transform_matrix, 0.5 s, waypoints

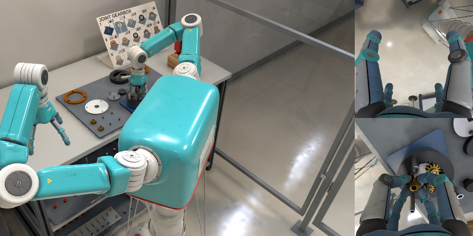R 304 -361 945, 1 -1 -100, -15 -99 1, 21, tips 0 -17 123, 17 0 122, 0 17 123, -17 0 123. L 322 270 1205, 0 0 -100, 0 -100 0, 126, tips 0 73 123, 73 0 123, 0 -73 123, -73 0 123. Base. Camera -266 888 1947, 21 -74 -64, -94 -33 6
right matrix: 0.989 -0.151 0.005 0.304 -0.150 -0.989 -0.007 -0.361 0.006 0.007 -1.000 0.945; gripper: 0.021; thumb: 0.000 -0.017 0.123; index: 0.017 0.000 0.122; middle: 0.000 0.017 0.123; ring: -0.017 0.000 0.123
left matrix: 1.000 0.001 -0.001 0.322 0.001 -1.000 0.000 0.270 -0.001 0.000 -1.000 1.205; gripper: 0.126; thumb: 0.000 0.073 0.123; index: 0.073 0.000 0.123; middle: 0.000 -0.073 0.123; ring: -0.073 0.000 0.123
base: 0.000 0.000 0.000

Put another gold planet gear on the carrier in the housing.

right matrix: 0.988 -0.153 0.013 0.303 -0.153 -0.988 -0.015 -0.361 0.016 0.013 -1.000 0.936; gripper: 0.006; thumb: 0.000 -0.010 0.120; index: 0.009 0.000 0.119; middle: 0.000 0.009 0.119; ring: -0.009 0.000 0.119
left matrix: 1.000 0.001 -0.001 0.321 0.001 -1.000 0.000 0.270 -0.001 0.000 -1.000 1.205
